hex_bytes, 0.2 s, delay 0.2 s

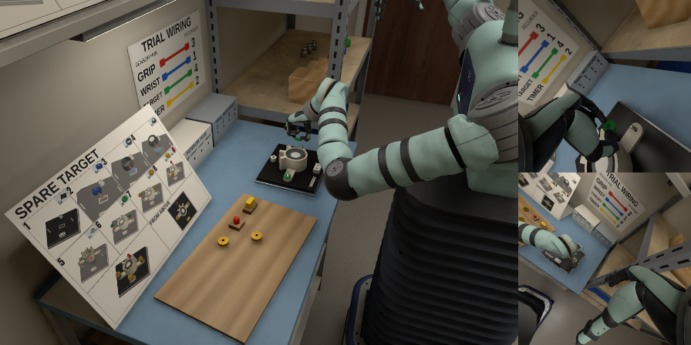R 351 278 1019, 30 94 -18, -81 34 47, 81, tips 13 -10 103, 18 89 104, 3 90 105. L 112 633 988, 0 100 0, 85 0 -53, 7, tips 14 -24 90, 15 -51 92, 5 -36 55. Base. Camera 712, 0 61 79, 100 0 0

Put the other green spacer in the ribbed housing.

800800800800800800000800800800800800800800800800817808858800800800FFF800800800800800800800800800800800800
